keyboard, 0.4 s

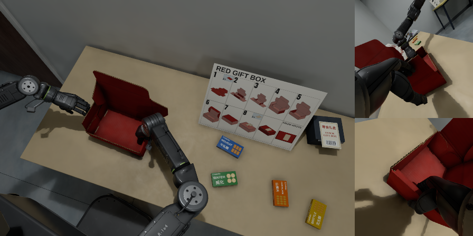R -125 1004 323, 29 95 -10, -89 31 33, 5, tips 14 33 102, 19 50 105, 4 51 105, -11 50 101, -23 49 91. L -404 902 406, 23 97 -6, -95 24 22, 63, tips 13 -1 105, 18 -78 105, 3 -75 106, -10 -79 102, -23 -80 90. Base. Camera 1027, 0 92 39, 100 0 0

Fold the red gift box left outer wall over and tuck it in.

R> x5 L> z4 middle 1 -1 -1
